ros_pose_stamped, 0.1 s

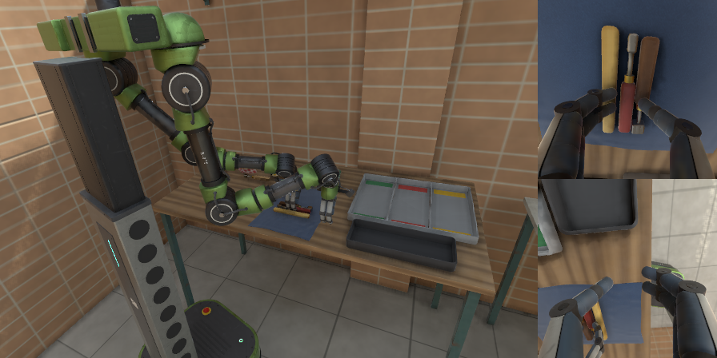R 427 -441 112, 0 0 -100, -96 -28 0, 39, tips 0 -29 146, 12 28 146, -12 27 146. L 504 -217 38, 0 0 -100, 96 27 0, 29, tips 0 23 145, 12 -23 147, -12 -23 147. Base. Camera -375 -928 771, 63 62 -47, 66 -74 -8
right_pose: {position: {x: 0.4273, y: -0.4407, z: 0.1125}, orientation: {x: 0.799, y: -0.602, z: -0.002, w: 0.001}}
right_gripper: {position: 0.0389}
right_thumb: {thumb_x: 0.0000, thumb_y: -0.0285, thumb_z: 0.1456}
right_index: {index_x: 0.0115, index_y: 0.0276, index_z: 0.1463}
right_middle: {middle_x: -0.0115, middle_y: 0.0274, middle_z: 0.1464}
left_pose: {position: {x: 0.5043, y: -0.2166, z: 0.0377}, orientation: {x: 0.604, y: 0.797, z: 0.000, w: 0.001}}
left_gripper: {position: 0.0287}
left_thumb: {thumb_x: 0.0000, thumb_y: 0.0233, thumb_z: 0.1453}
left_index: {index_x: 0.0115, index_y: -0.0226, index_z: 0.1466}
left_middle: {middle_x: -0.0115, middle_y: -0.0225, middle_z: 0.1468}
base: {forward: 0.0000, left: 0.0000, turn_left: 0.000}

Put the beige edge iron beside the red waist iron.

right_pose: {position: {x: 0.4274, y: -0.4408, z: 0.1124}, orientation: {x: 0.799, y: -0.602, z: -0.002, w: 0.001}}
right_gripper: {position: 0.0391}
right_thumb: {thumb_x: 0.0000, thumb_y: -0.0284, thumb_z: 0.1456}
right_index: {index_x: 0.0115, index_y: 0.0277, index_z: 0.1463}
right_middle: {middle_x: -0.0115, middle_y: 0.0275, middle_z: 0.1464}
left_pose: {position: {x: 0.5056, y: -0.2090, z: 0.0588}, orientation: {x: 0.602, y: 0.798, z: 0.000, w: 0.001}}
left_gripper: {position: 0.0324}
left_thumb: {thumb_x: 0.0000, thumb_y: 0.0247, thumb_z: 0.1453}
left_index: {index_x: 0.0115, index_y: -0.0246, index_z: 0.1466}
left_middle: {middle_x: -0.0115, middle_y: -0.0245, middle_z: 0.1468}
